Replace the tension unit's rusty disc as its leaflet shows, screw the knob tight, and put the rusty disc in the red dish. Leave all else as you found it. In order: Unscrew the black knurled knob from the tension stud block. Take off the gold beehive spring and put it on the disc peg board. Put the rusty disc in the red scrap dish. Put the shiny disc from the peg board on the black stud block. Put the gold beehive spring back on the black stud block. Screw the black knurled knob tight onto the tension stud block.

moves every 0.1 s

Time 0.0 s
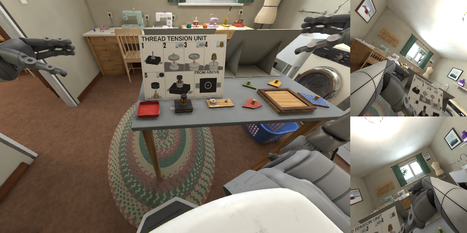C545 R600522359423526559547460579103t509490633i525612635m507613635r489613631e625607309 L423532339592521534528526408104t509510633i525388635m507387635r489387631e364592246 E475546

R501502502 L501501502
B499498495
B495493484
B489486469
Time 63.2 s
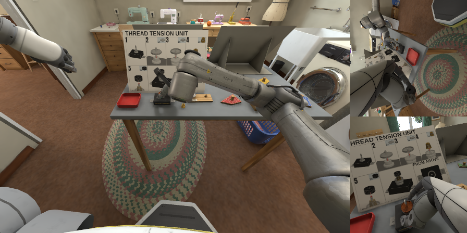C546 R487585370438571534548500588028t513520634i516581635m506547580r489543571e590567327 L396553363474571566405468496013t515470634i516431635m507451569r489454561e356520254 E505546

R500499500i500496500 Lt498492498
Rt501504500i500496500 Lt498492498
R501499499t501504500i500496500 Lt498492498
Rt501504500i500496500 Lt498492498
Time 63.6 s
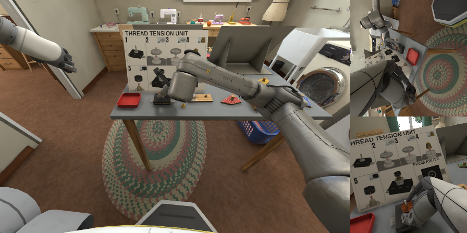C546 R487585370438571534548500588020t514525634i517577635m506547580r489543571e590567327 L396553363474571566405468496013t515470634i516431635m507451569r489454561e356520254 E505546

Rt501504500i500496500 Lt498492498
Rt501504500i500496500 Lt498492498
Rt500501500i500499500 Lt498492498
Rt500505499i500494499m500500499r500500499 Lt498492498
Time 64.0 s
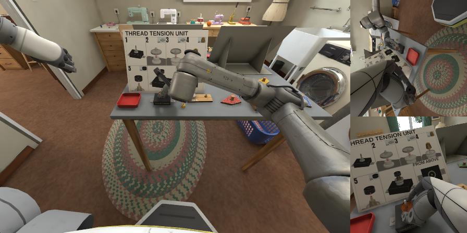C546 R487585370438571534548500588017t515528634i517575636m506547580r489543571e590567327 L396553363474571566405468496013t515470634i516431635m507451569r489454561e356520254 E505546

Rt501510497i501489497m501500497r500500497 Lt498492498
Rt501512497i501487497m501500496 Lt498492498
R500498499t500511497r500500497 Lt498492498
R500495499t501513497i502488497m500500497r500500497 Lt498492498
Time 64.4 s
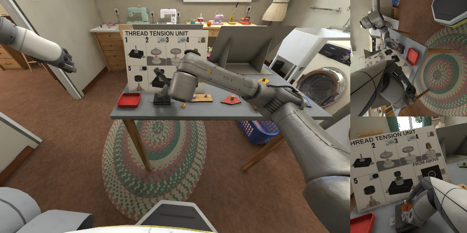C546 R487585370438571534548500588015t515529634i517573635m507547576r489543568e590567327 L396553363474571566405468496013t515470634i516431635m507451569r489454561e356520254 E505546

R501492499t501513497m500500497r500500497 Lt498492498
R501490499t500512497m500500497r500500497e498499501 Lt498492498
R501489499t501512497i501488497m500500497r500501497 Lt498492498
R501488499t501512497m500500497r500501497 Lt498492498
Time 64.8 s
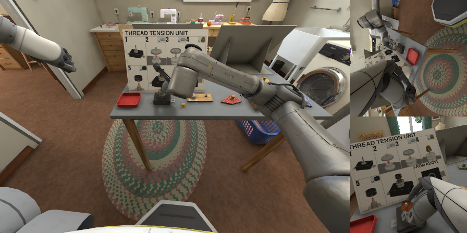C546 R487581370438571534548500588015t515529634i517573635m507547572r489544564e590565328 L396552363474571566405468496013t515470634i516431635m507451569r489454561e356520254 E505546

R501488499t501512497m500500497r500501497 Lt498492498
R501488499t501512497m500501497 Lt498492498
R501487499t501512497r500501498 Lt498492498
R501486499t501512497 Lt498492498
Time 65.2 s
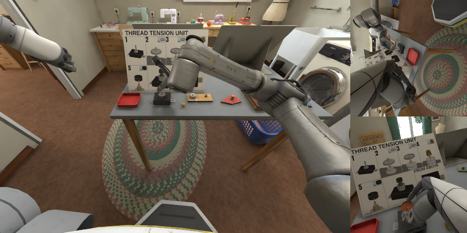C546 R487576370438571534548500588015t515529634i517573635m507548568r489545561e589561328 L396552363474571566405468496013t515470634i516431635m507451569r489454561e356520254 E505546

R500485499t501512497m500501499r500502499 Lt498492498
R498482499t501512497 Lt498492498
R490483499500499499500t501512497 Lt498492498
R474492498499497497500t501512497 Lt498492498
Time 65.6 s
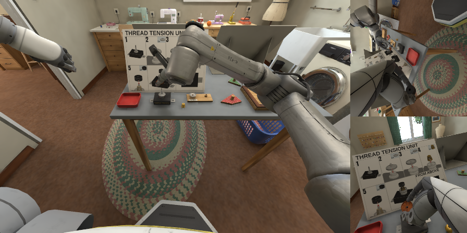C546 R484569370438571533548500588016t515529634i517573635m507549568r489547560e587557329 L396552363474571566405468496013t515470634i516431635m507451569r489454561e356520254 E505546

R461500498498495496500t500512497e461495508 Lt498492498
R454504498498494495500t500512497e455497507 Lt498492498
R452507497498494495500t500512497e454497506 Lt498492498e501499502
R452512497498494495500t500512497e454499503 Lt498492498
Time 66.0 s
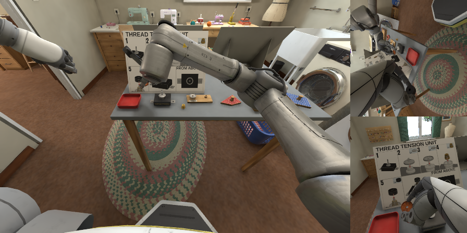C546 R465572369442577526540500592016t515529634i517573635m507549568r489547560e569555332 L396554363474571566405468496013t515470634i516431635m507451569r489454561e356520254 E505546

R456517497498493494500t500512497e459501501 Lt498492498
R462518497498493494500t500512497e464493499 Lt498492498
R470518498498495495500t500512497e473488499 Lt498492498e501501502
R478512499499496497500t500512497e481484498 Lt498492498e501499503
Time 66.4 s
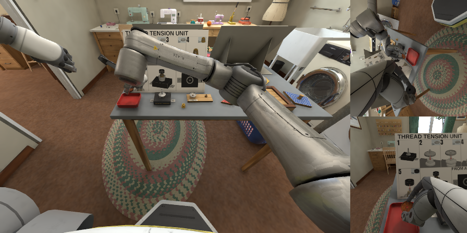C546 R448580368447583518532500595016t515529634i517573635m507549568r489547560e553551332 L396553363474571566405468496013t515470634i516431635m507451569r489454561e357520254 E505546

R487508499500497499500t500512497e488487499 Lt498492498
R495503499500499500500t500512497 Lt498492498
Rt500512497 Lt498492498
Rt500512497 Lt498492498
